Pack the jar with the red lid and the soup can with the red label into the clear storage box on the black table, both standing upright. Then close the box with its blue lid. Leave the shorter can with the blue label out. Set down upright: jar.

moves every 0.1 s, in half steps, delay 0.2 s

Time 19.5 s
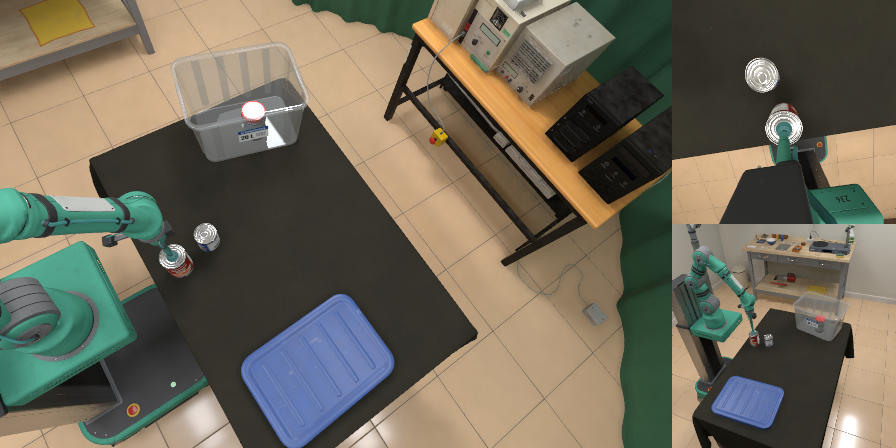C566 R418788336499600500557500418000e373638293

hold
hold
hold
hold
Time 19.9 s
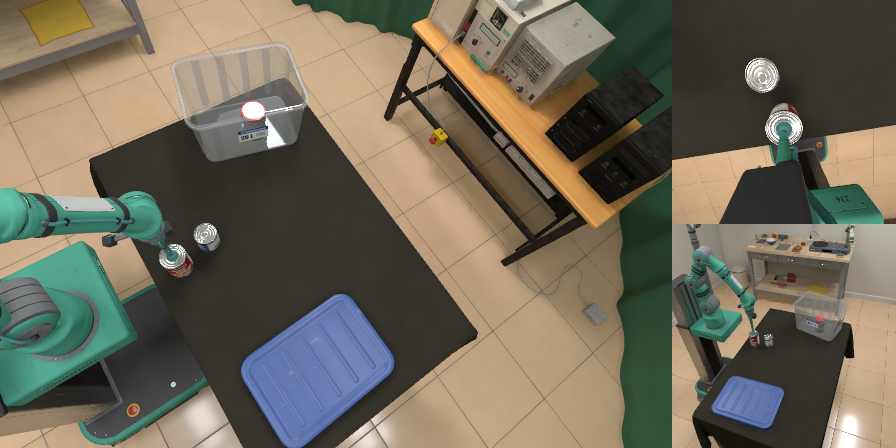C566 R418788336500600500557500418000e373638293

hold
R500486500
R498470502
R496446512
R490426524
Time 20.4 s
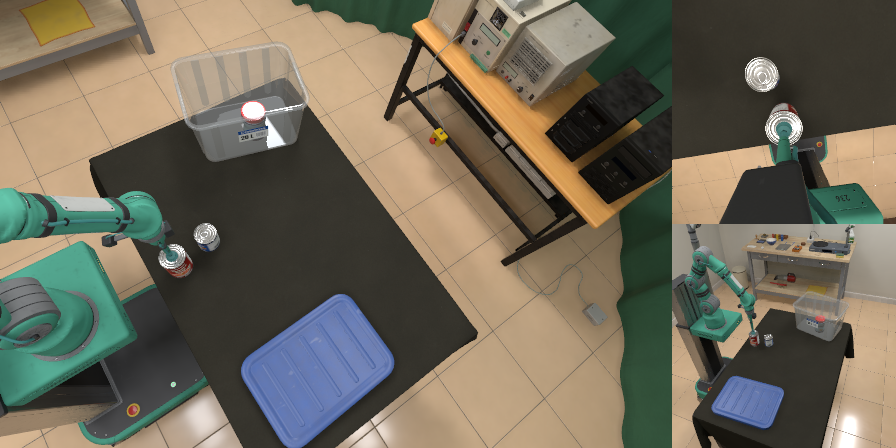C566 R417788335499600500557500418000e373638293

R484414540
R482410554502500500500
R486412566
R490416572502500500500
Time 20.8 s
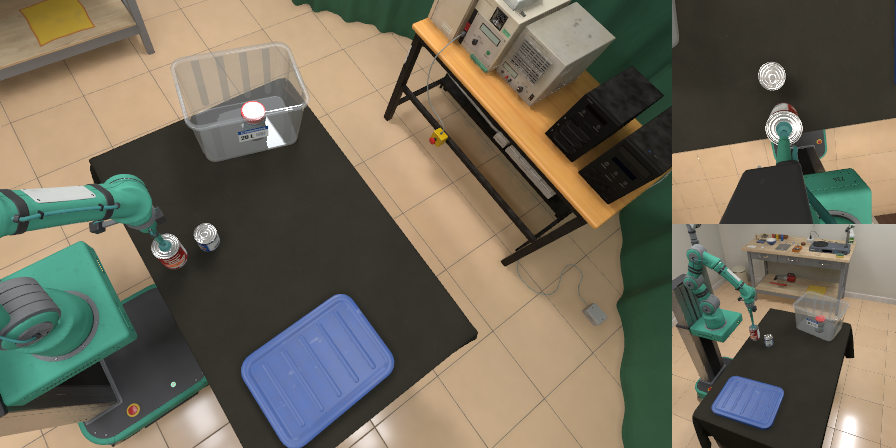C566 R415773340500600500557500418000e365635286

R498420578504500500500
R506424580
R514428582504500500500
R518430584
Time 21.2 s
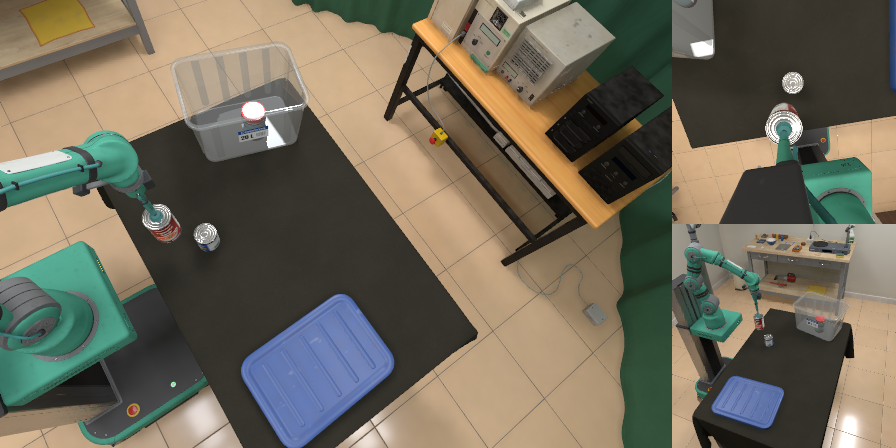C566 R412755356501600501557500418000e364633285

R522432586504500500500
R524436588504500498500
R526438588504500498500
R528440588
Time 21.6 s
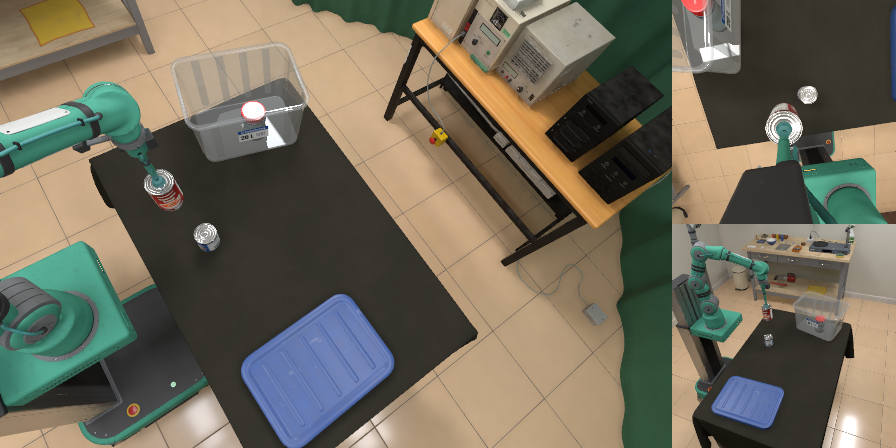C566 R415740374501600502557501418000e369633294

R530446590504500498500
R530450592506500498500
R530454594
R530460596
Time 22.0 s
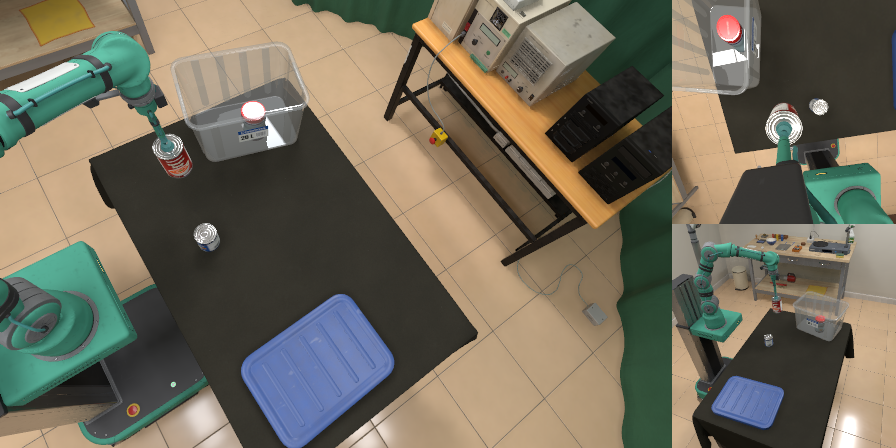C566 R421728393502600504557502418000e376634307

R528472598504500498500
R524480596
R522486590504500498500
R520494584
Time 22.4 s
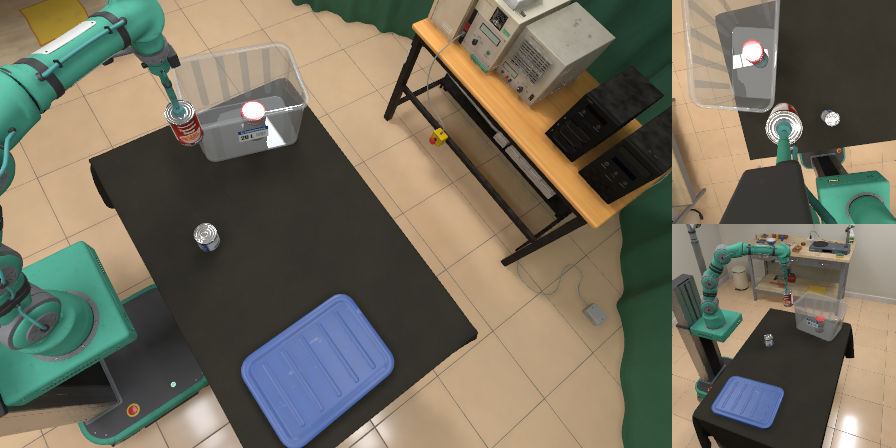C566 R427719415502600505557503418000e383641324

R518500578504498500500
R518500568
R518500560
R516500554
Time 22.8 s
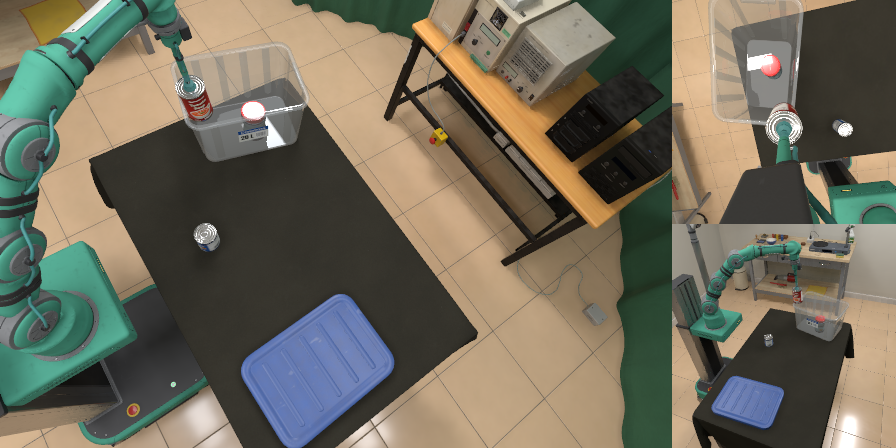C566 R431718433503600507557504418000e389652341

R512502546
R510500536
R506498518
hold
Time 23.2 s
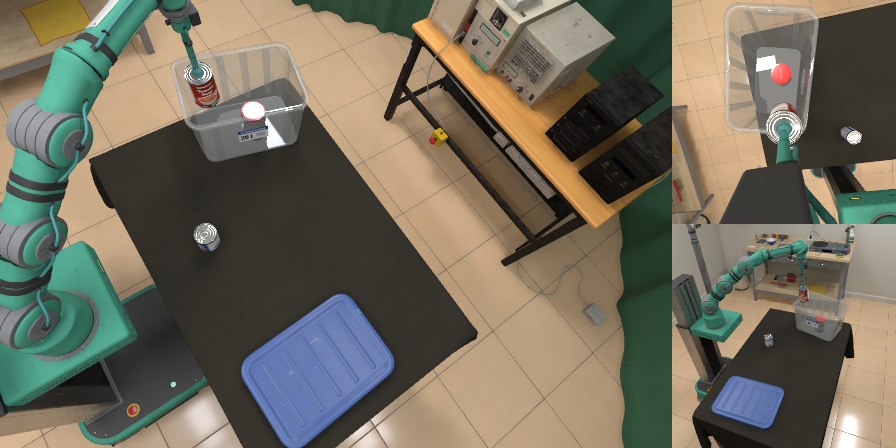C566 R433719445503600507557504418000e394665354

hold
R502496500
hold
R502498500
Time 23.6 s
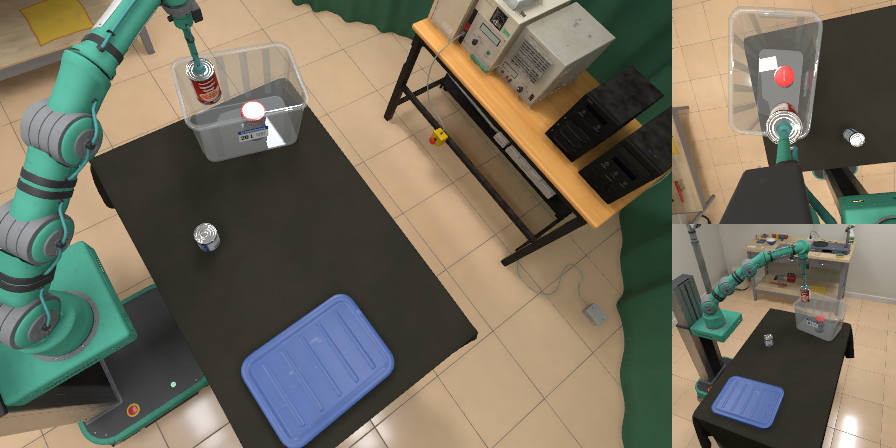C566 R434719448503600508557505418000e395668357

R502502500
R502514502
R504532504
R504556506498500500500
